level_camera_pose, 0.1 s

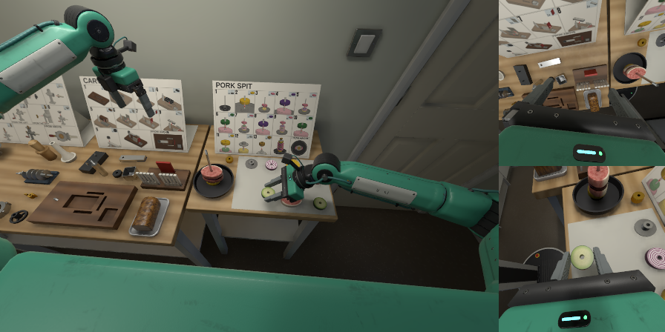R 66 554 320, -70 71 5, 7 0 100, 45. L -358 340 499, 0 100 0, 91 0 -40, 110. Base. Head 5 52. Camera 623, 0 79 62, 100 0 0
R517638330430571505507500600045 L411585375500600500591500460110 B500500500 E500500

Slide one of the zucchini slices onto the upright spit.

R510630333430571505507500600039 L410585375500600500591500460110
